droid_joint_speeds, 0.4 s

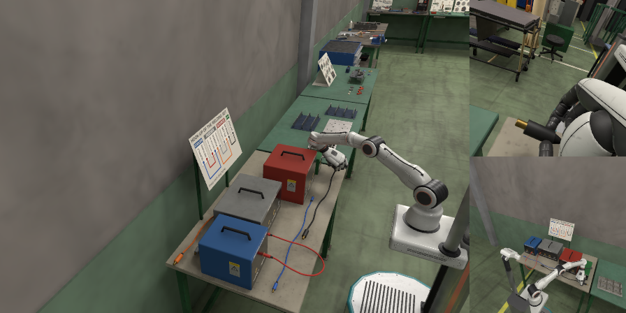R joints 28 66 47 -71 123 125, 562 -429 47, -5 -31 -95, -99 10 2, 7, tips 24 46 154, 25 84 156, 9 64 89, -15 61 79, -31 60 72. Torso joints 559. Base. Camera 305 1560 1318, 39 -76 -52, -90 -44 -3

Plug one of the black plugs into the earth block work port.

[-0.04, -0.25, 0.45, 0.11, -0.49, 0.11, 1.00, 0.000, 0.000, 0.000, 0.000, 0.000, 0.000, 0.000, 0.000, 0.000, 0.000, 0.000, 0.000, 0.000, 0.000, 0.000, 0.000, 0.000, 0.000, 0.000]
